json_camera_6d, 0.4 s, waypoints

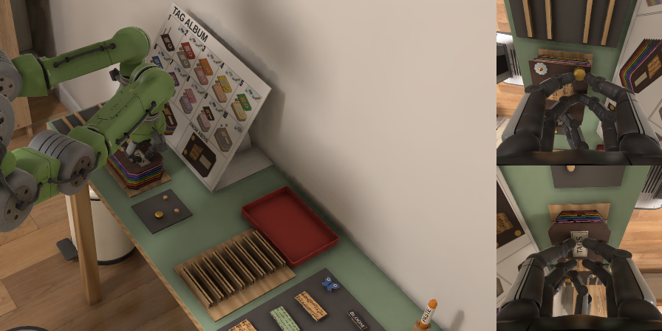R -259 -35 1673, -23 53 82, -81 37 -46, 8, tips 19 -12 146, 18 12 147, -18 12 147, -18 -12 147. L -277 -87 1732, -7 72 69, 76 -41 50, 11, tips 19 13 146, 18 -13 146, -18 -5 146, -18 6 145. Base. Camera 1239, 8 -71 -70
{"right": {"position": [-0.259, -0.035, 1.673], "rotation": [0.545, 0.764, -0.345, -0.807, 0.366, -0.463], "gripper": 0.008, "thumb": [0.019, -0.012, 0.146], "index": [0.018, 0.012, 0.147], "middle": [-0.018, 0.012, 0.147], "ring": [-0.018, -0.012, 0.147]}, "left": {"position": [-0.277, -0.087, 1.732], "rotation": [-0.645, -0.565, 0.515, 0.761, -0.410, 0.503], "gripper": 0.011, "thumb": [0.019, 0.013, 0.146], "index": [0.018, -0.013, 0.146], "middle": [-0.018, -0.005, 0.146], "ring": [-0.018, 0.006, 0.145]}, "base": [0.000, 0.000, 0.000]}

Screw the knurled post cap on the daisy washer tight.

{"right": {"position": [-0.259, -0.031, 1.675], "rotation": [0.545, 0.763, -0.346, -0.807, 0.366, -0.464], "gripper": 0.013, "thumb": [0.019, -0.012, 0.146], "index": [0.018, 0.017, 0.150], "middle": [-0.018, 0.012, 0.147], "ring": [-0.018, -0.012, 0.147]}, "left": {"position": [-0.278, -0.087, 1.733], "rotation": [-0.610, -0.581, 0.539, 0.789, -0.383, 0.481], "gripper": 0.000, "thumb": [0.019, 0.003, 0.141], "index": [0.018, 0.004, 0.138], "middle": [-0.018, 0.012, 0.137], "ring": [-0.018, -0.012, 0.137]}, "base": [0.000, 0.000, 0.000]}
